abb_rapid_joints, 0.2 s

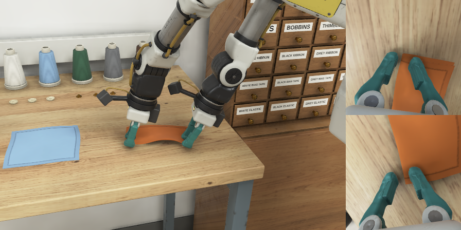R joints -40 57 -4 100 -2 0 10, 455 97 18, 35 20 -91, 50 -87 0, 17. L joints 5 65 14 81 -45 29 -112, 573 164 17, 23 13 -97, 50 -87 0, 17. Torso joints 760. Camera 130 801 489, 41 -78 -47, -88 -48 3
T_ROB_R: MoveAbsJ [-39.9,56.7,-4.3,99.8,-2.3,-0.3,10.5], vmax, fine, tool0;
T_ROB_R: g_MoveTo 16.9;
T_ROB_L: MoveAbsJ [5.2,64.5,14.0,80.8,-44.8,28.9,-112.3], vmax, fine, tool0;
T_ROB_L: g_MoveTo 16.7;
Set_torso [759.5];

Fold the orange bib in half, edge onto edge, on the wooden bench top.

T_ROB_R: MoveAbsJ [-39.6,52.4,-4.2,103.0,-2.6,0.9,10.2], vmax, fine, tool0;
T_ROB_R: g_MoveTo 53.9;
T_ROB_L: MoveAbsJ [6.2,61.6,15.3,81.9,-43.8,31.0,-113.2], vmax, fine, tool0;
T_ROB_L: g_MoveTo 53.7;
